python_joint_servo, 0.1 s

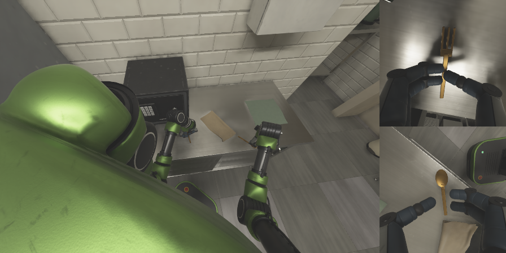R joints -19 15 100 -13 -78 -160, 585 -76 953, -2 0 -100, -100 4 2, 22, tips 0 -20 130, 12 19 131, -12 19 130. L joints 21 -14 127 31 -91 127, 383 285 919, -4 3 -100, 79 -62 -5, 0, tips 0 10 129, 12 -7 130, -12 -7 130. Torso joints 680. Camera 87 42 1670, 41 31 -86, 61 -80 0
right.servo_j([-0.324, 0.261, 1.740, -0.231, -1.355, -2.801])
right.gripper.move(0.022)
right.move_thumb(0.000, -0.020, 0.130)
right.move_index(0.012, 0.019, 0.131)
right.move_middle(-0.012, 0.019, 0.130)
left.servo_j([0.374, -0.253, 2.217, 0.545, -1.594, 2.219])
left.gripper.move(0.000)
left.move_thumb(0.000, 0.010, 0.129)
left.move_index(0.012, -0.007, 0.130)
left.move_middle(-0.012, -0.007, 0.130)
torso.move(0.680)

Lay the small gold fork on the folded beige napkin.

right.move_index(0.012, 0.019, 0.130)
left.servo_j([0.374, -0.238, 2.252, 0.546, -1.637, 2.246])
left.move_thumb(0.000, 0.008, 0.128)
left.move_index(0.012, -0.005, 0.129)
left.move_middle(-0.012, -0.005, 0.130)
